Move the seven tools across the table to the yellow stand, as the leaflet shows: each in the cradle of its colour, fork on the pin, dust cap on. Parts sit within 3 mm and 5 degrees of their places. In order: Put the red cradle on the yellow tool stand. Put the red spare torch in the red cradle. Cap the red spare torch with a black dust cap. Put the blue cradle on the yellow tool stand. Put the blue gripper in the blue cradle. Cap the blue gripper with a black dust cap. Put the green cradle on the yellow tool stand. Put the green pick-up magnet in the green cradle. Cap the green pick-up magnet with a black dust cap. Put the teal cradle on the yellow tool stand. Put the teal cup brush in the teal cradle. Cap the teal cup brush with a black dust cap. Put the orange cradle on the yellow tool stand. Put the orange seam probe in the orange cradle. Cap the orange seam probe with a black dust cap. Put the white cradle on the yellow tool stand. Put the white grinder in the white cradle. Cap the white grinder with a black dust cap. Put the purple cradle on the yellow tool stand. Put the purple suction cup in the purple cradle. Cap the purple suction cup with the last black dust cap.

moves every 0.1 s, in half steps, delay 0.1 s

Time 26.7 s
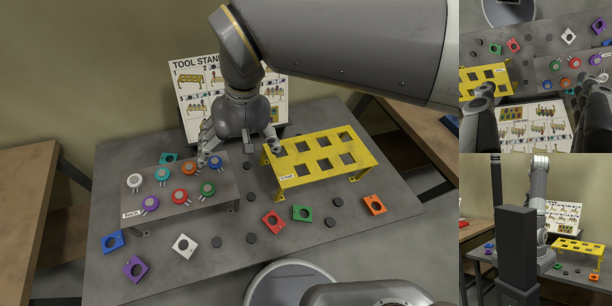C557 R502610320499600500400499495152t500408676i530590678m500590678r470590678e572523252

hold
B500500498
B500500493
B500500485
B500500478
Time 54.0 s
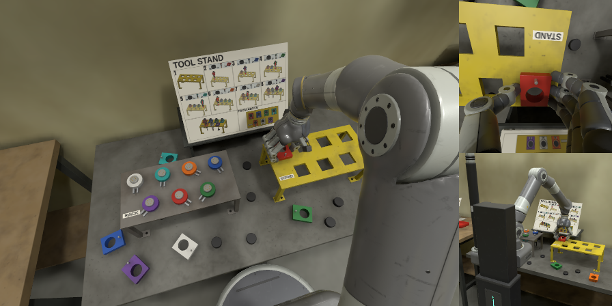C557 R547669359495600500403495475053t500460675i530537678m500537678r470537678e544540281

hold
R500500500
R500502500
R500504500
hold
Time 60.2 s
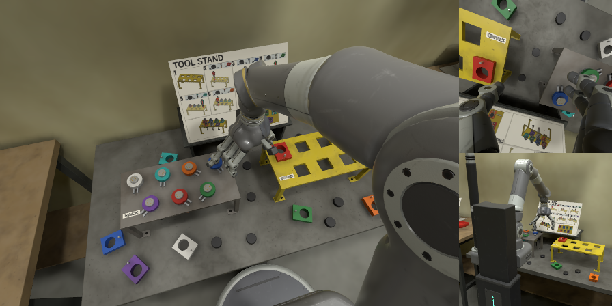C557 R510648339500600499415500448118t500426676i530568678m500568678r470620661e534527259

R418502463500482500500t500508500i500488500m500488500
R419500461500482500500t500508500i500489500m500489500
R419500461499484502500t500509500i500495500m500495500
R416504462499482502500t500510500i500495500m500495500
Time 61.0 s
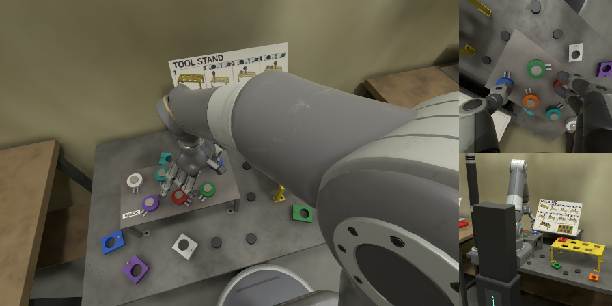C557 R473650323501600499433500426081t500444676i530549678m500549678r470620661e524528257

R435526470500484500500t500501500i500499500m500499500e464514508
R448524475500486500500t500508499i500495499m500495499r500503497
R461516483499490502500t500504500i500501500m500501500r500506495
R475510492r500503497
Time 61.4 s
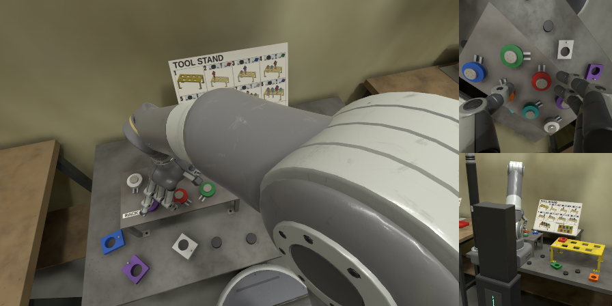C557 R458655316501600499442500419077t500446676i530547678m500547678r470619662e516531259

hold
Rr500503497
hold
hold
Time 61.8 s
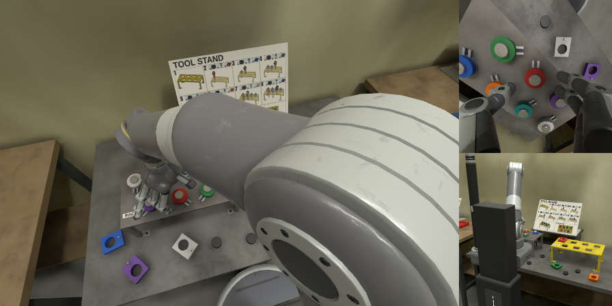C557 R454656315500600499443499418076t500449676i530548678m500548678r470622659e515532260

hold
R500506500500498500500
R500512500
R500520500
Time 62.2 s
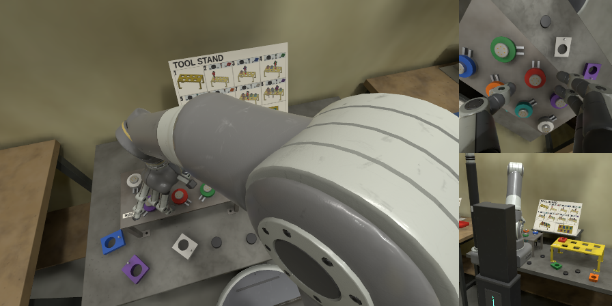C557 R455657315500600499444499417076t500449676i530548678m500548678r470624657e515532260

R500528500502500501500
R500530500
R501528498
R503522499
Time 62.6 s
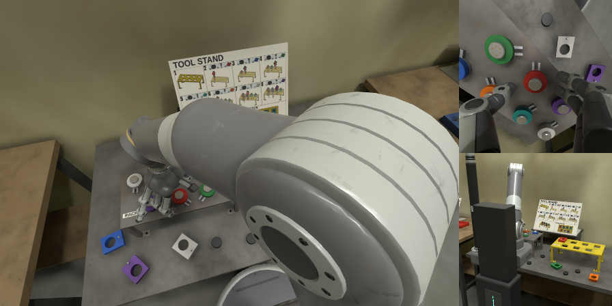C557 R454663315500600500444500417076t500449676i530548678m500548678r470624657e513534262

R502514501
hold
hold
hold
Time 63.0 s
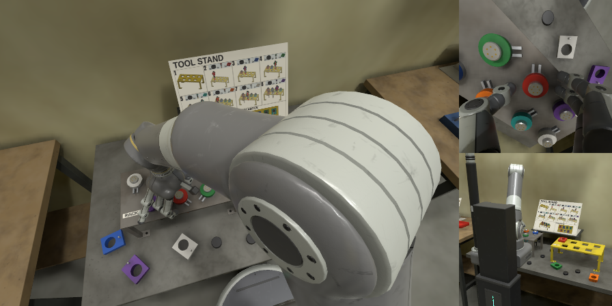C557 R455666315500600500444500417076t500449676i530548678m500548678r470624657e512535263

Rt500508500i500492500m500492500
Rt500512500i500488500m500488500
Rt500512500i500488500m500488500
Rt500512500i500488500m500488500
Rt500512500i500488500m500488500
